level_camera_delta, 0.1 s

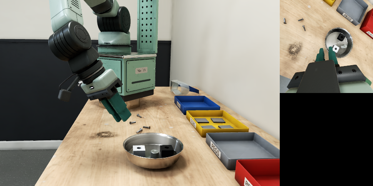R -45 191 593, 53 84 13, 65 -30 -70, 18. Camera 293, 0 22 98, 100 -1 0

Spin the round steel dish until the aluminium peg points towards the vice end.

R504509501500500498500
